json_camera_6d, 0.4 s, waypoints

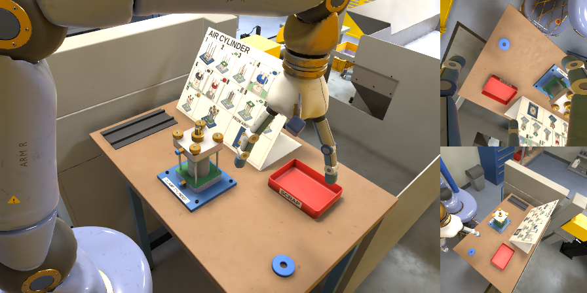R 111 9 543, -3 77 63, -73 -45 52, 142, tips 0 -82 147, 71 41 147, -71 41 147. Base. Camera 646, 3 -77 -64
{"arm": {"position": [0.111, 0.009, 0.543], "rotation": [-0.688, 0.447, -0.573, -0.726, -0.451, 0.519], "gripper": 0.142, "thumb": [0.000, -0.082, 0.147], "index": [0.071, 0.041, 0.147], "middle": [-0.071, 0.041, 0.147]}, "base": [0.000, 0.000, 0.000]}

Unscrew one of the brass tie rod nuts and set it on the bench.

{"arm": {"position": [0.111, 0.010, 0.542], "rotation": [-0.688, 0.447, -0.572, -0.726, -0.452, 0.519], "gripper": 0.142, "thumb": [0.000, -0.082, 0.147], "index": [0.071, 0.041, 0.147], "middle": [-0.071, 0.041, 0.147]}, "base": [0.042, 0.039, -0.002]}
